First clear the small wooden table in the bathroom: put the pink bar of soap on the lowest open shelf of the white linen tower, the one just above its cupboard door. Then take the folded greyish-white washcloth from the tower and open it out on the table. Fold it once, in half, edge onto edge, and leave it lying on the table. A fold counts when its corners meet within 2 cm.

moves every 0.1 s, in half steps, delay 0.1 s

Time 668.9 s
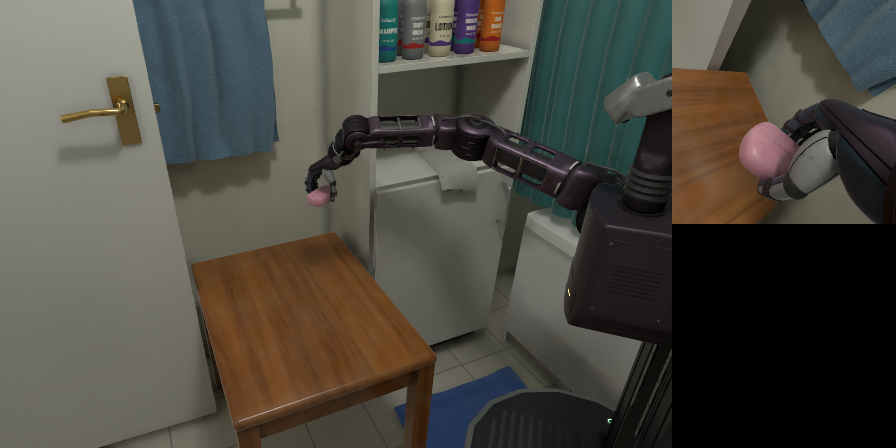C529 R492632528500600500417500556050t513508605i518571606m503571605r490571602l476588586e580591514

R501456497e501454502
R502464499e501462502
R501476497e501474502
R501486497e500486500
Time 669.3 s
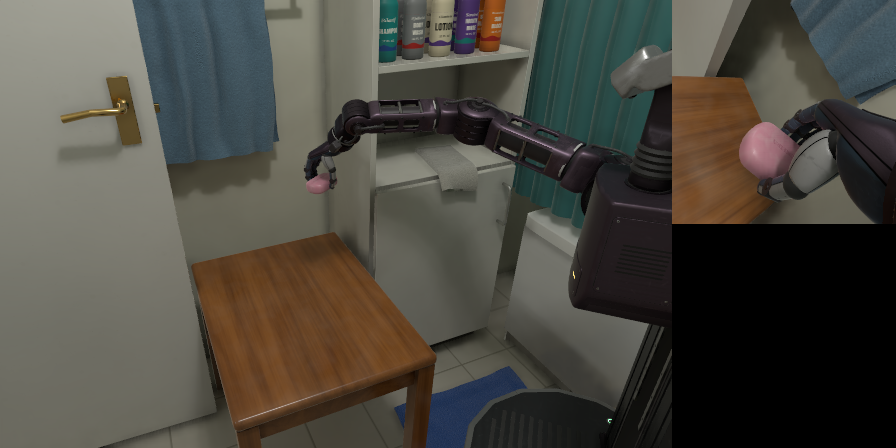C529 R492624528500600500417500556050t513508605i518571606m503571605r490571602l476588586e580581515

hold
hold
hold
hold
R532496494
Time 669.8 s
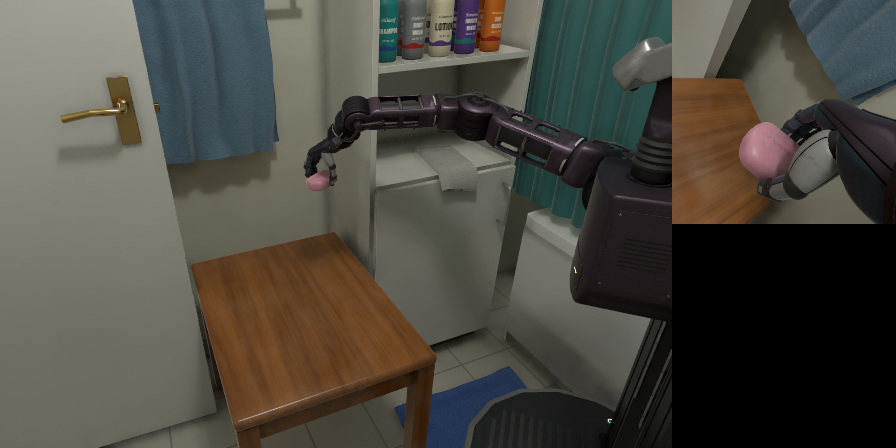C529 R492623528500600500417500556050t513508605i518571606m503571605r490571602l476588586e580580515

R568496491
R602494487501502502500
R618496484
R624496484499502498500
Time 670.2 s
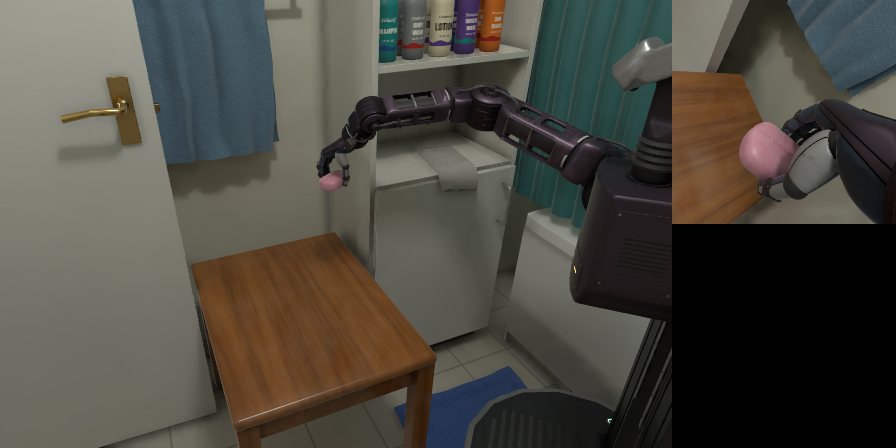C529 R503622527499600501417499556050t513508605i518571606m503571605r490571602l476588586e590577524

R624498488499504498500
R622498502
R618500519
R613504541499502498500
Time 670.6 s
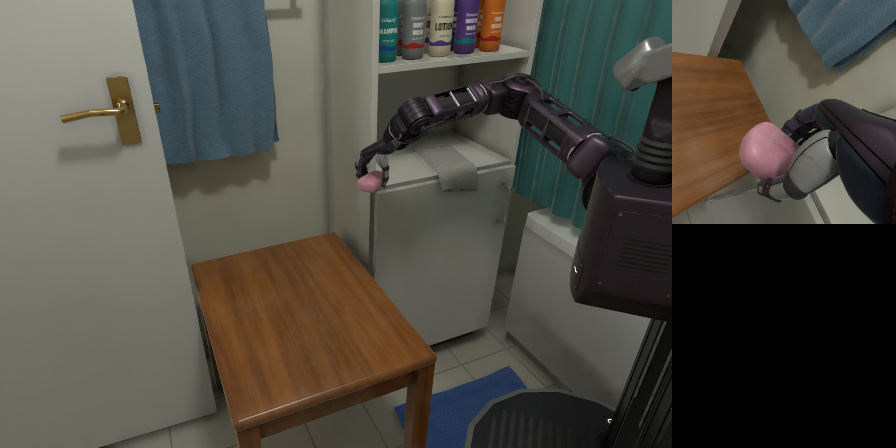C529 R527622525499600501419499558050t513508605i518571606m503571605r490571602l476588586e610575535

R604506561e611528531
R586508580499502498500e602530522
R566508593499502498500t501513499i499493499m501496500
R532508606
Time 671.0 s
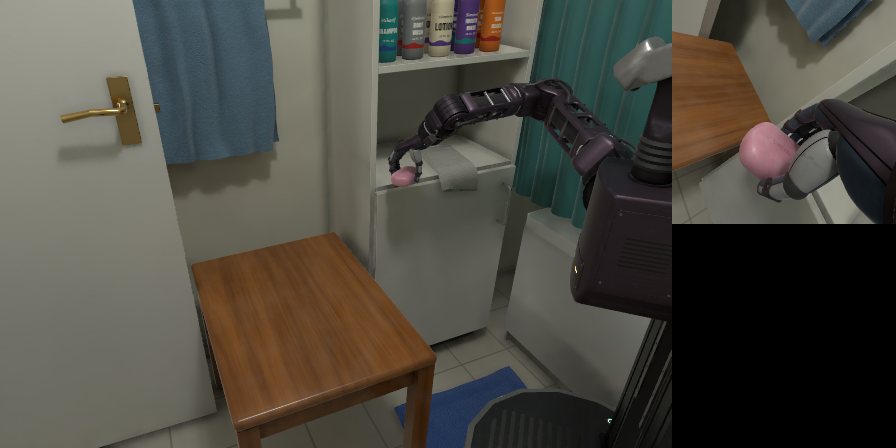C529 R547624536499600501419499559050t513508605i518571606m503571605r490571602l476588586e632580542

R503508613499502498500
R475508614
R462506609
R458504596
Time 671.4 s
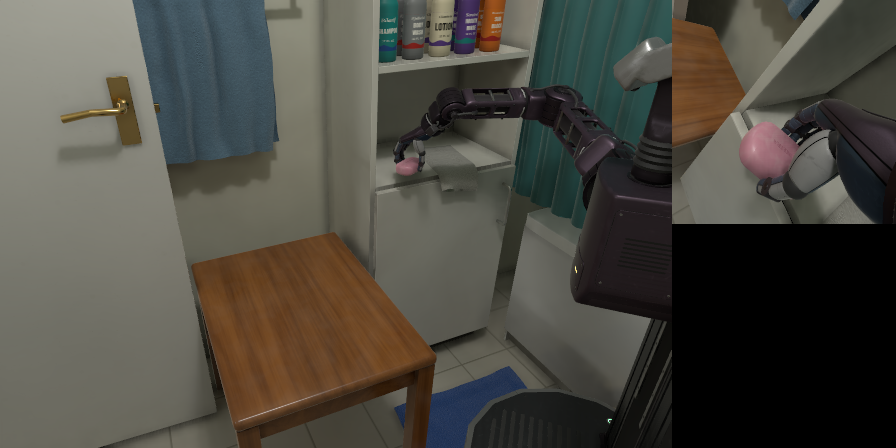C529 R549626561500600499420501560050t513508605i518571605m504571605r490571602l476588586e634584543

R463506583
R472518559
R482526537
R491518515
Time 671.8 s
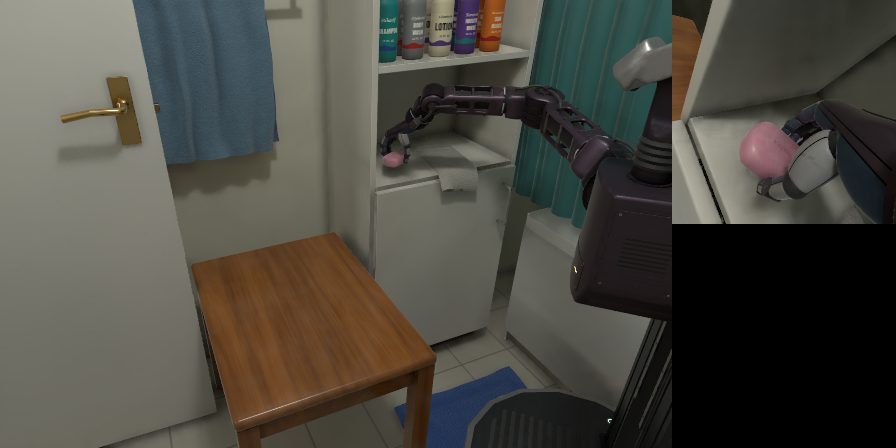C529 R543628575500600499420501560050t513508605i518571605m504571605r490571602l476588586e626584542

hold
hold
hold
hold
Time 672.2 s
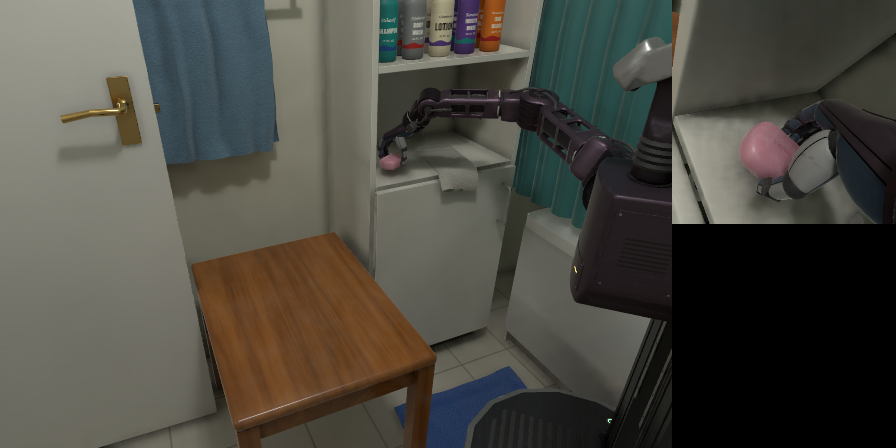C529 R542631578500600500420500560050t513508605i518571605m504571605r490571602l476588586e624585542

hold
hold
R498498496t499513499
hold
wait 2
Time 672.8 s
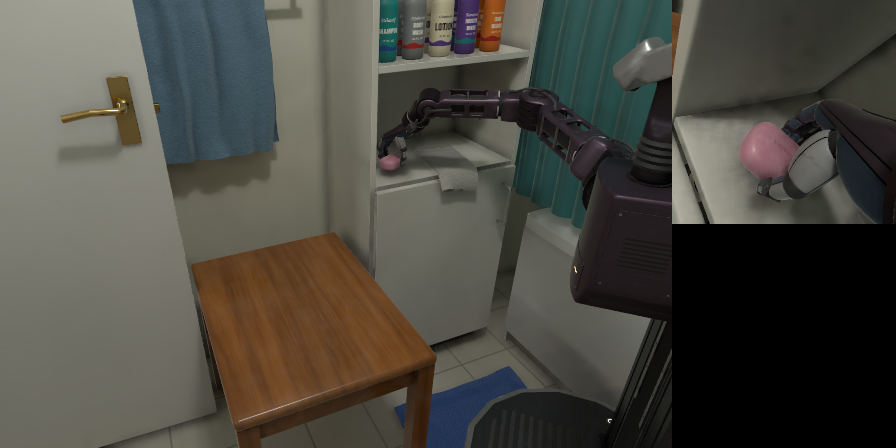C529 R541631577500600500420500560050t513508605i518571605m504571605r490571602l476588586e624585542

hold
R501502497
R501504497
R501508497
R501508497
R502508499
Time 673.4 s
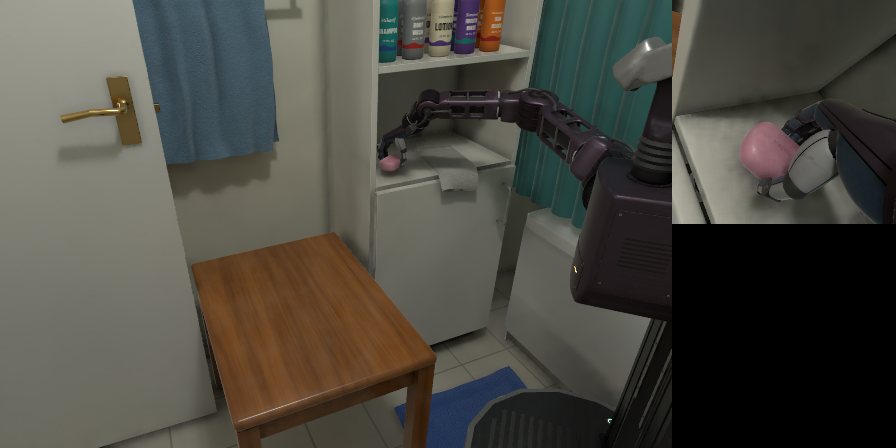C529 R541632577500600500420500560050t513508605i518571605m504571605r490571602l476588586e624586542

R502508499
R501508497
R501508497
R501506497
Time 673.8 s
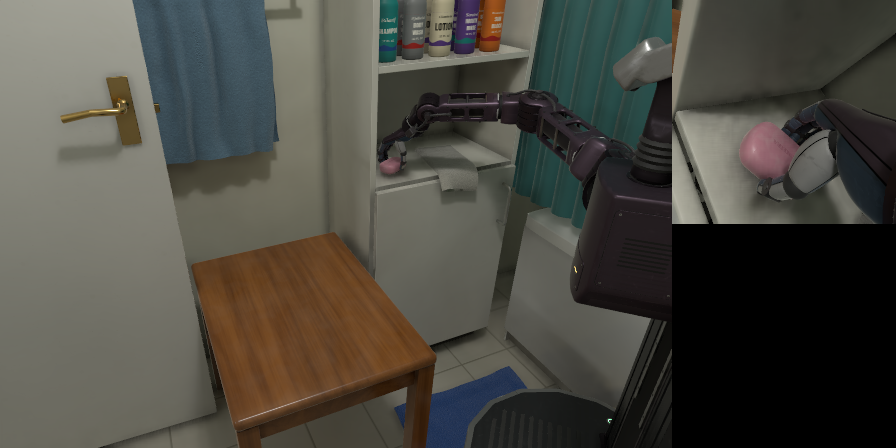C529 R541634577500600500420500560050t513508605i518571605m504571605r490571602l476588586e624587542

R501506497
R501506497
R501508497
R501508497
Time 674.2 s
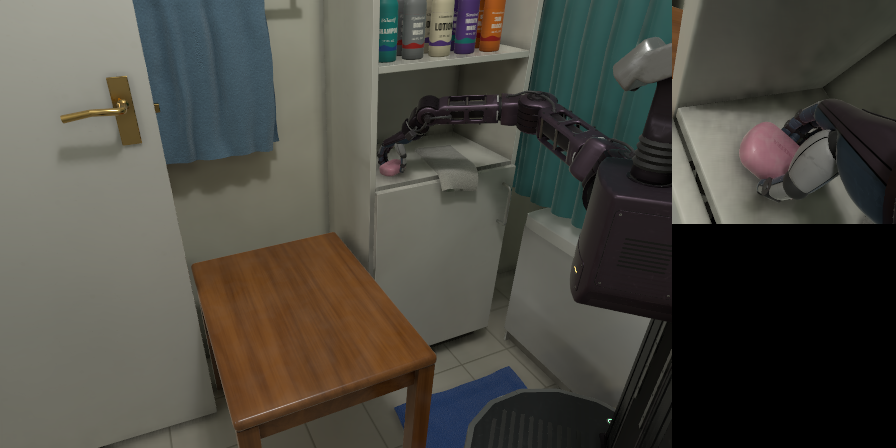C529 R541636577500600500420500560050t513508605i518571605m504571605r490571602l476588586e624587542

R501508497
R501496497
hold
hold
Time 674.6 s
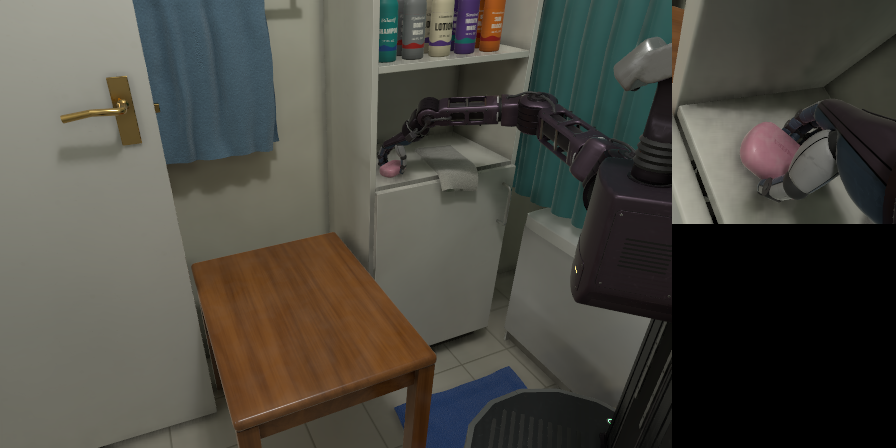C529 R541637577500600500420500560050t513508605i517571605m504571605r490571602l476588586e624588542

hold
Rm499496499
hold
R500500500t500507500i500496500m500498500r500499500
Rt500501500i500499500m501500500r500499500
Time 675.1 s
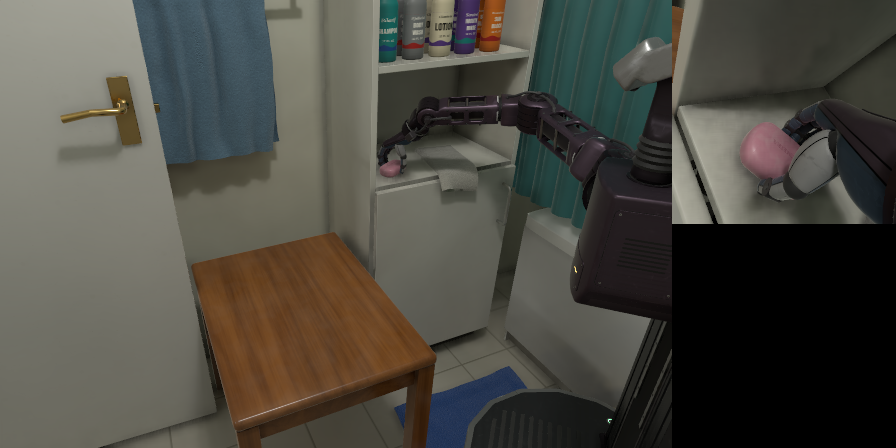C529 R541636577500600500420500560050t513508605i517571605m503571605r490571602l476588586e624587542

Rt500498500i500502500m501502500r500502500
R501500497t500497500i500504500m500504500r500505500
Rt500492500i500510500m500509500r500511500
Rt500490500i500510500m500510500r500510500
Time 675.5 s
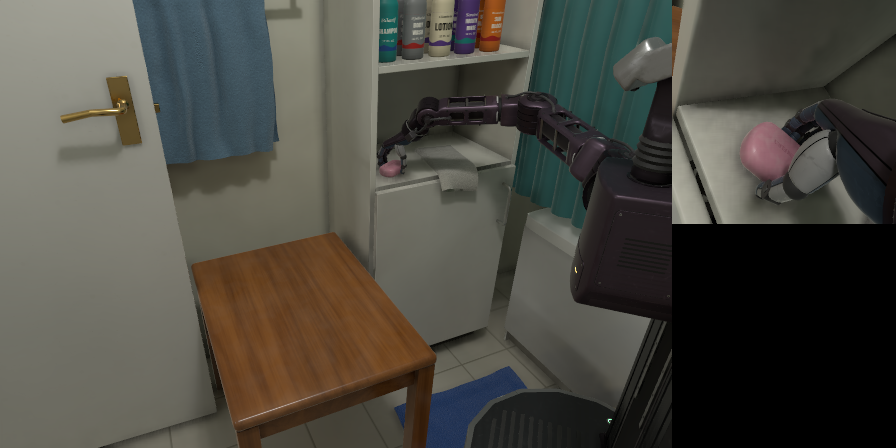C529 R541637577500600500420500560057t513505605i517574605m504574605r490574602l476588586e624588542

Rt500493500m500507500
Ri500502500
Rr500501500
Rl500498501
Rl500496502
Rl500496502
hold
R501494497l501498501
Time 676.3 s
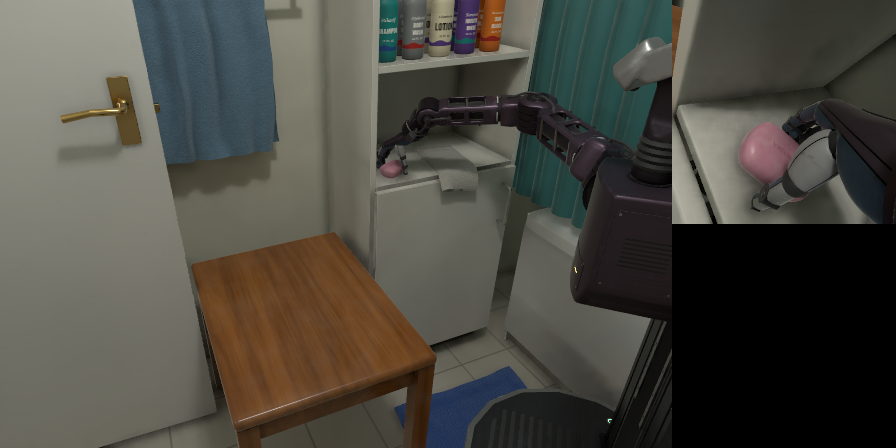C529 R541637577500600500420500560074t512496605i517583605m504583605r490583602l476584588e624588542

R503472501
R507446506500504500500
R530448528500516500500l500501500
R553468555499528498500
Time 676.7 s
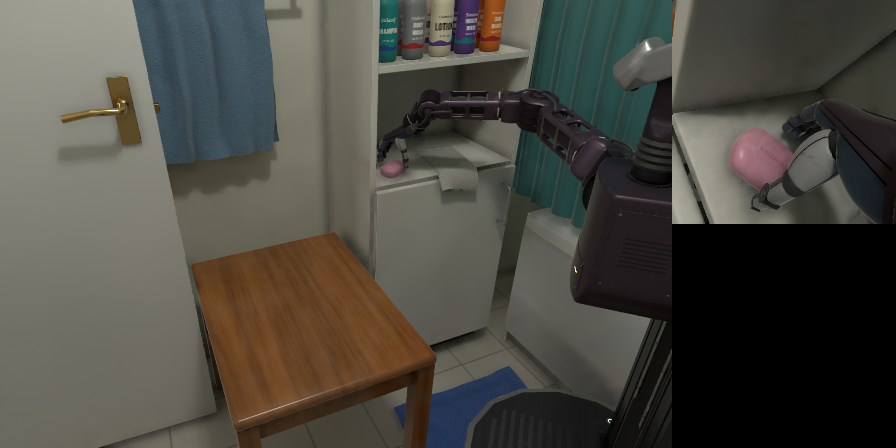C529 R542630578500600500421500561074t512496605i517583605m504583605r490583602l477582589e624586542

R570488574497536497500
R573496575497538497500
R574500576497538497500
R574500576497538499500
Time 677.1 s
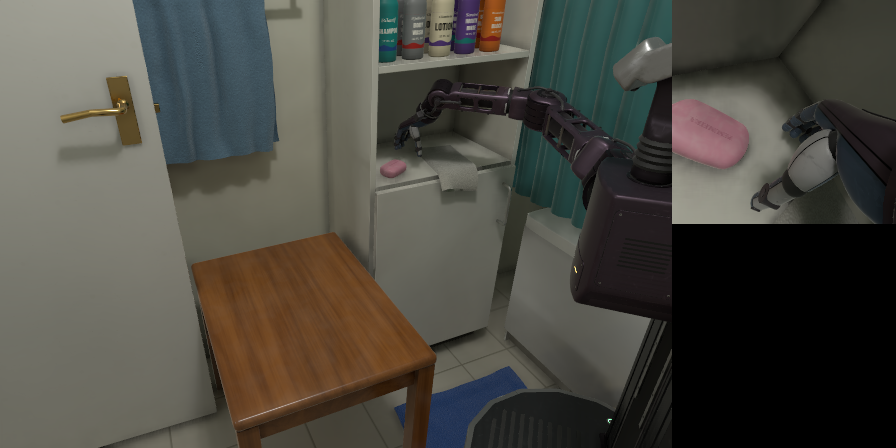C529 R556628593501600497438503579074t512496605i517583605m504583605r490583602l477583588e629586543

R572500577499538498500
R571500575498536496500
R563500566498532496500
R556500556499528498500
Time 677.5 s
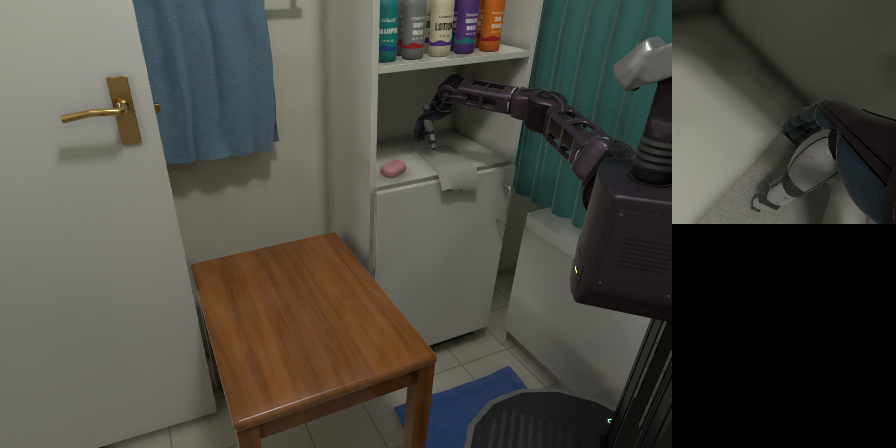C529 R570628608501600495460505591074t512496605i517583605m504583605r490583602l477583588e629587543

R547500545499524498500
R536500536499520498500
R521498521
R508498507
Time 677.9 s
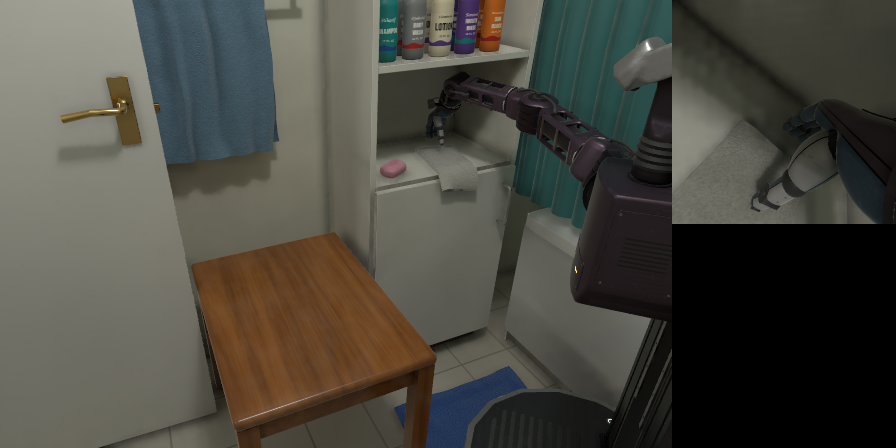C529 R579629617501600493475507597074t512496605i517583605m504583605r490583602l477583588e623588542

hold
hold
R500500496t500503500i500495500m500496500r500496500l500496502
R499514498500502500500t500509500m500495500
R497530503499504498500t500506500i500496500r500496500l500496502
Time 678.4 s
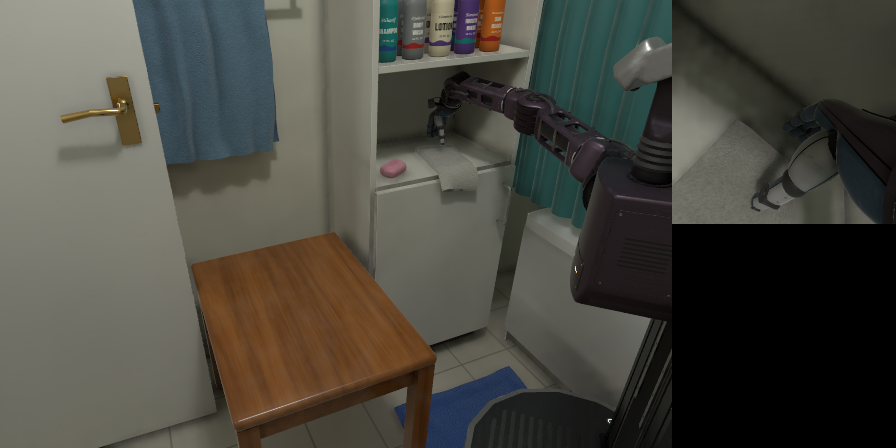C529 R579629618501600493475507597072t513497605i517581605m504582605r490582602l477582589e623588542

R495538504499504498500i500496500m500495500r500496500l500496502
R495534504i500499500m500499500r500495500
R500520500500502500500t500503500i500498500m500499500
R501508497t500501500i500498500m500497500
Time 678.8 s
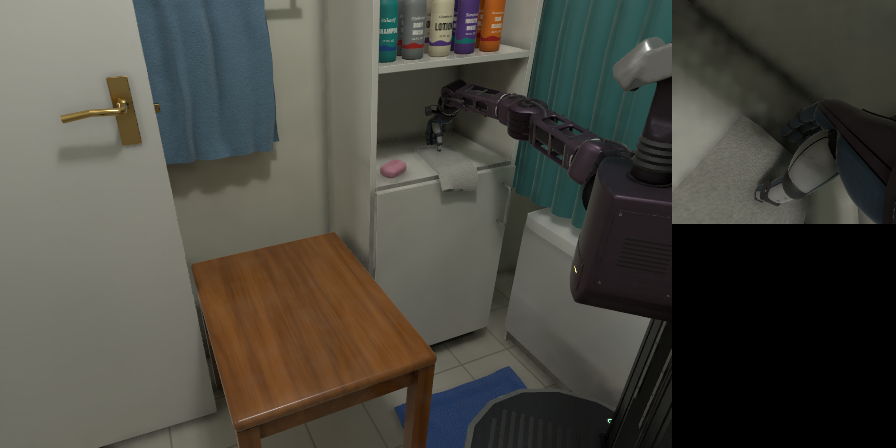C529 R579635619502600493477508597060t513503605i517576605m504576605r490576602l477577591e618591541

Rt500502500m500498500r500496500l500498501
Rm500498500r500499500
R501500497t500503500i500498500r500496500l500495500
R501502497t500500499i500499500r500502500l500499500
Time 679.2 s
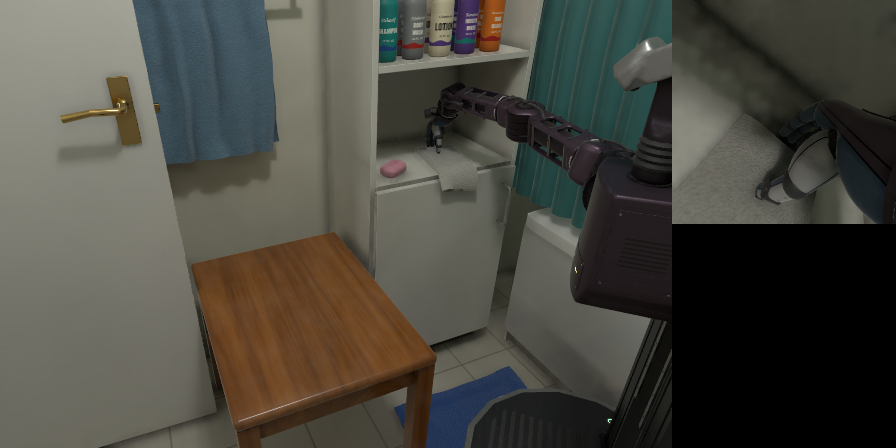C529 R579637619502600493478508597057t513505605i517574605m504574605r490572602l477575592e618592541

Rt500503500i500498500m500499500r500497500l500497499
Rt500499500i500501500r500503500l500502499
Rl500505499
hold
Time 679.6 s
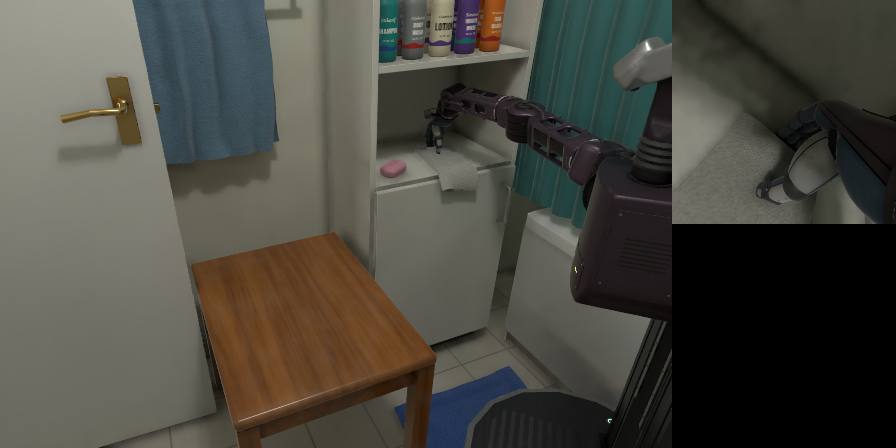C529 R579637619502600493478508597055t513505605i517573605m504574605r490571602l477570592e618592541

hold
R500500496
R500502496
R501504497
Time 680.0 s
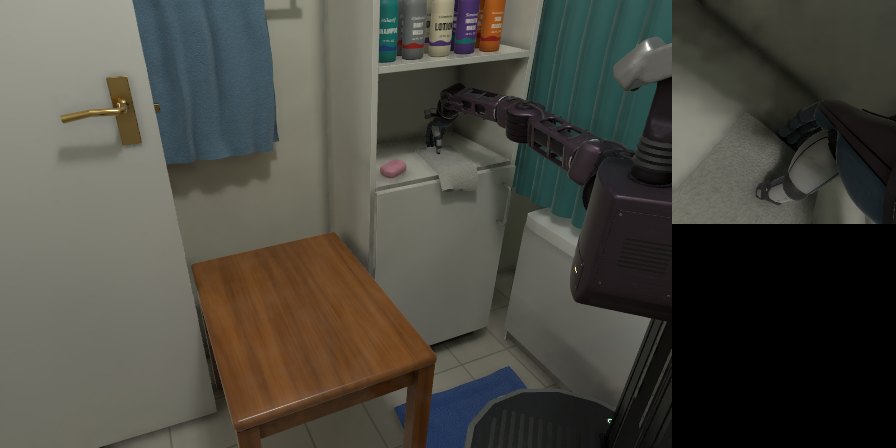C529 R578637619502600493478508597056t512505605i517574605m504573605r490574602l477576591e618592541

R501504497
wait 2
Rt500504500i500496500m499495500r500496500l500497500
Rl500494500
Ri500495500m500495500r500495500
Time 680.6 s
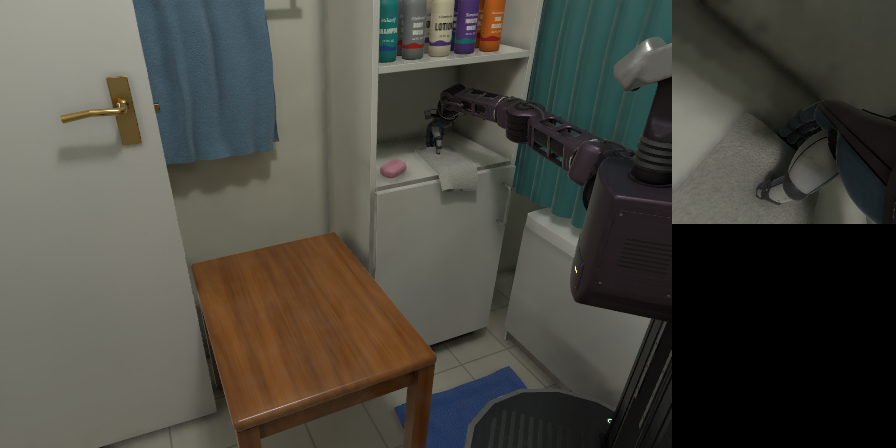C529 R578638619502600493478508597055t512505605i517573605m504573605r490573602l477575592e618593541

Rt501504500i500495500m500495500r500495500l500495500
Ri500495500m500495500r500495500l500494500
R501504497t500505500i500495500m500495500r500495500l500494500
Ri500495500m500495500r500495500l500495500
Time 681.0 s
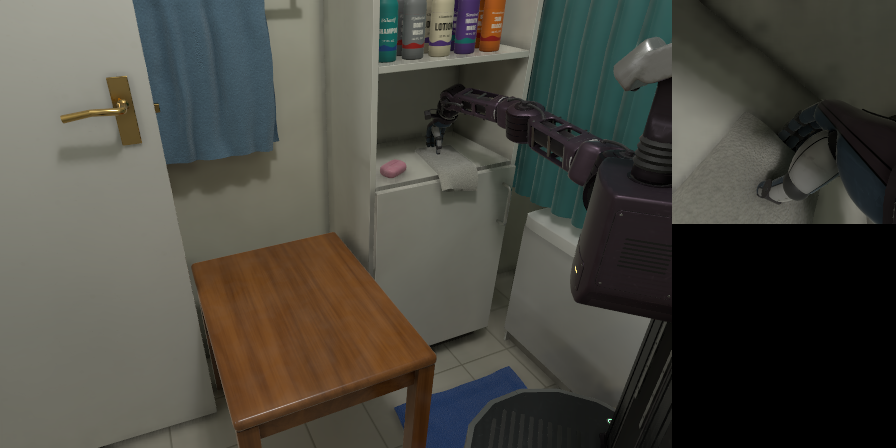C529 R578638619502600492478508597047t512506605i517567605m503566605r490567602l477567592e618593541

Ri500495500m500495500r500495500l500495500
R502504499t501505500i500495500m500495500r500495500l500495500
Ri500494500m500495500r500494500l500495500
R502506499t501506500i500494500m500494500r500494500l500495500
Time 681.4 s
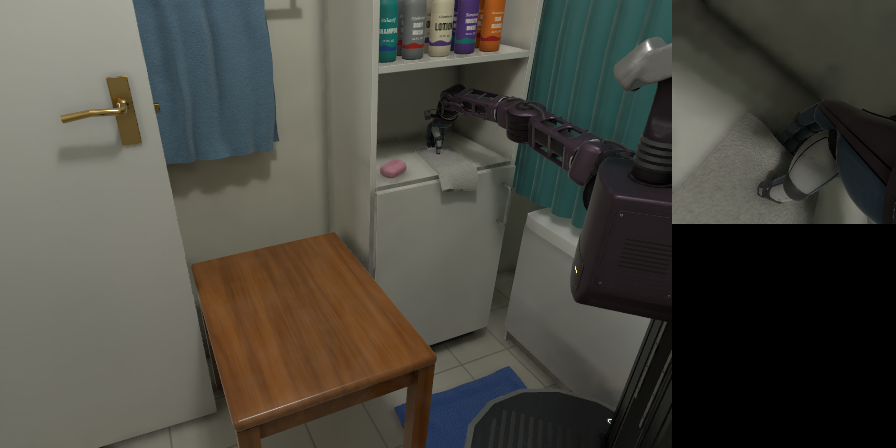C529 R578638619502600492478508597041t512507605i517562606m503560606r490561602l477560592e618593541

Ri500494500m500494500r500494500l500495500
R502504499t501501500i500494500m500494500r500494500l500495500
Ri500493500m500494500r500494500l500495500
Ri500493500m500494500r500494500l500495500
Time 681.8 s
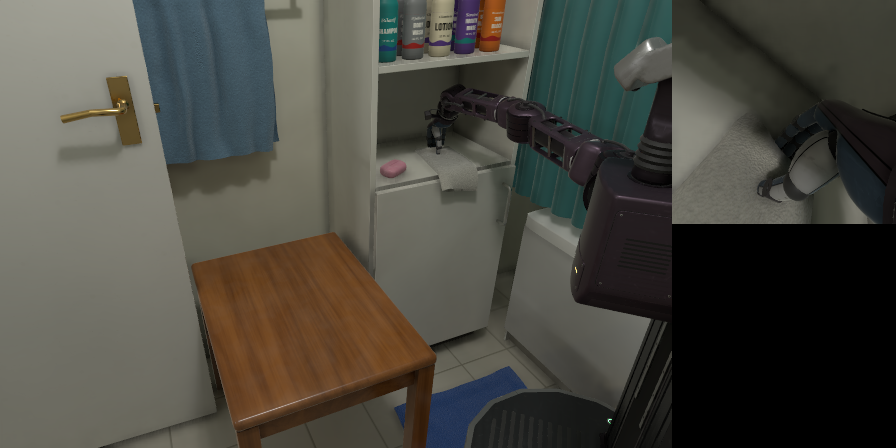C529 R579638619502600492478508597034t512507605i517555606m503553606r490553603l477554592e618593541

R502506499t500502500i500493499m500494499r500494500l500495500
Ri500492499m500493499r500494500l500495500
Ri500493499m500494499r500494499l500495500
R500504500i500494500m500495500r500494499l500495500
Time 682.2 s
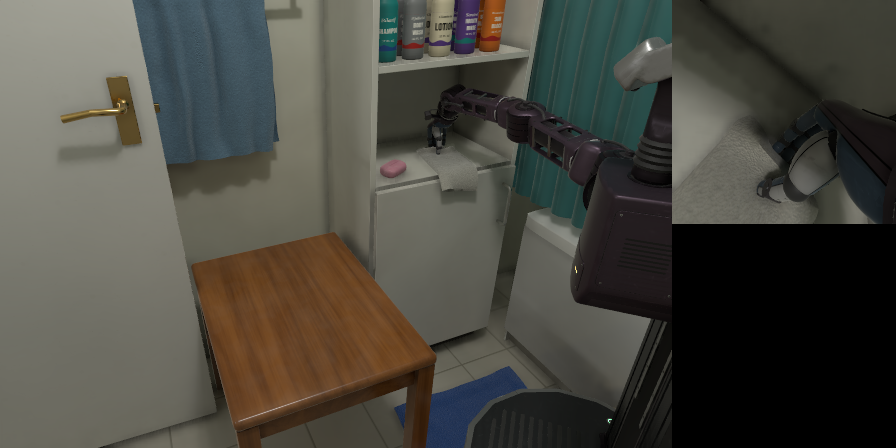C529 R579638619502600492478508597027t512507604i517547606m503546605r490546603l476547592e618593542

Ri500495499m500495500r500494500l501495500
Ri500495499m500495500l501495500
Rt500510500i500498499m500499499
R501504497t501516499i500496499m501499499
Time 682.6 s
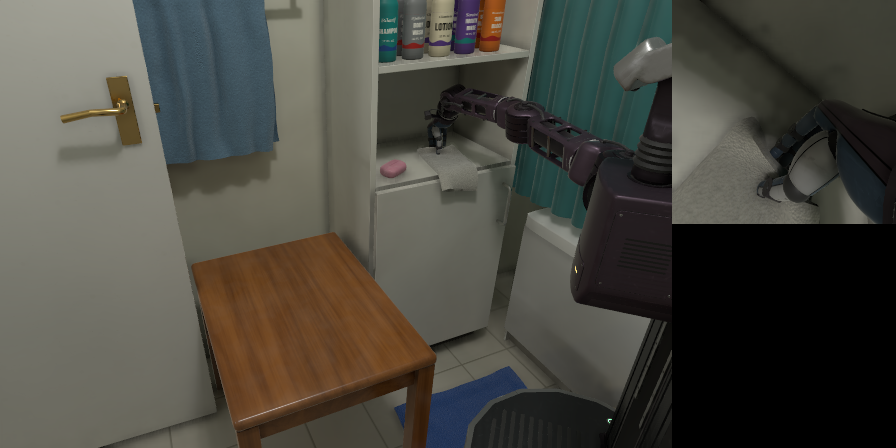C529 R579638619502600492478508597021t512507604i517541605m503539606r490539603l477541592e618593541

Rt501521498i500493497m501497498
Rt501521497i500494497m501495498
R501506502t501519498i499495498m500495499
Rt501517497i499495498
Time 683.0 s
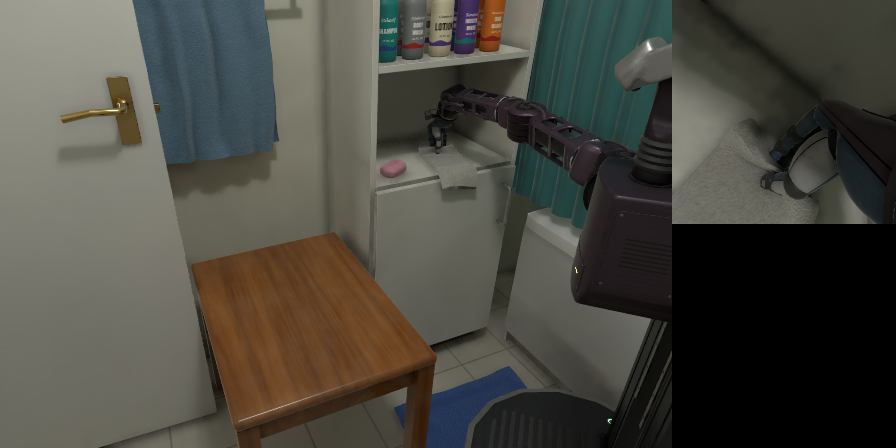C529 R579638618502600492478508597010t512515604i518537603m504538604r490539603l477539592e618593542

hold
Rt501517497
hold
R501496497
R501484493t501517497
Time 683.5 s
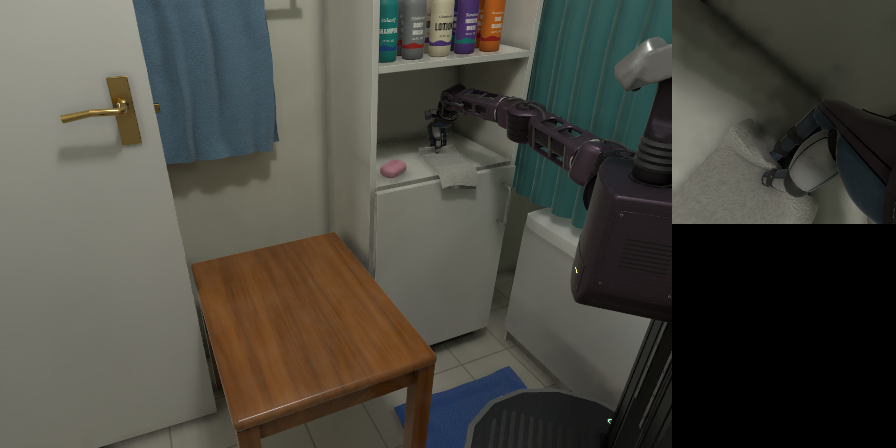C529 R579638618502600492478508597007t512516605i518536603m503537605r490538603l477539592e618593541

R503474488
R504466485t501514497
R504468485
R502480490
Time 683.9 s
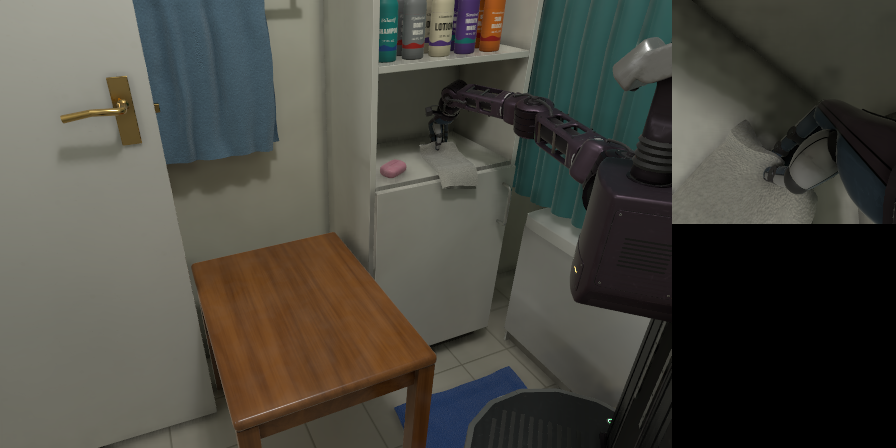C529 R579634617502600493478508597004t513521604i518537604m503538606r490538603l477539592e624590542

hold
hold
hold
hold
R507488477
